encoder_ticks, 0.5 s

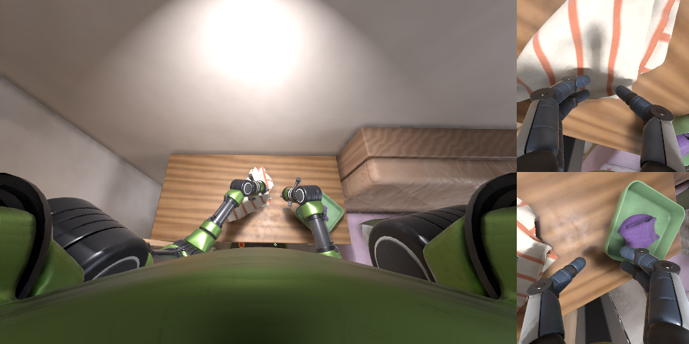R joints -11 -26 114 20 -67 112, 330 -179 944, 9 -27 -96, -34 -91 23, 49, tips 0 -34 146, 12 33 147, -12 33 146. L joints -29 -8 84 35 -45 122, 382 2 859, 4 -2 -100, 37 -93 4, 36, tips 0 27 145, 12 -26 146, -12 -26 147. Torso joints 838. Base. Head 0 66. Camera 91 0 1821, 41 0 -91, 0 -100 0
1928,1749,3341,2280,1287,3318,49,0,-34,146,12,33,147,-12,33,146,1715,1953,2998,2442,1538,3438,36,0,27,145,12,-26,146,-12,-26,147,838,0,0,2048,2048,2799

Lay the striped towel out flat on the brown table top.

1928,1749,3341,2280,1287,3318,49,0,-34,146,12,33,147,-12,33,146,1654,2000,2917,2365,1608,3598,35,0,27,145,12,-26,146,-12,-26,146,838,0,0,2048,2049,2798
